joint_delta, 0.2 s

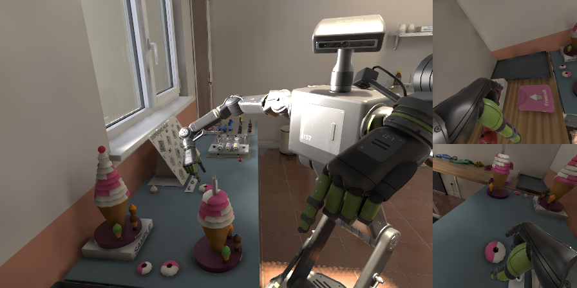R joints 30 82 -58 67 140 -74 -76, 319 -486 72, -32 28 -91, 65 76 1, 56, tips 16 -2 125, 15 95 126, 6 43 74, -10 40 66, -21 39 60. L joints 75 66 -33 101 83 -95 27, 472 351 417, -1 -18 -98, -100 8 0, 72, tips 15 12 123, 15 -106 124, 7 -43 74, -10 -40 66, -22 -40 59. Torso joints 450. Base. Camera 764 545 648, -43 -83 -35, -88 47 -4

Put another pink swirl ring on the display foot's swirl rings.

R486497494520505529498495t499505501i500495501m500500499r500500500l500500499 L500500500500500500500499t500500500i500499500m500500500r500500500l500500500 B500500500
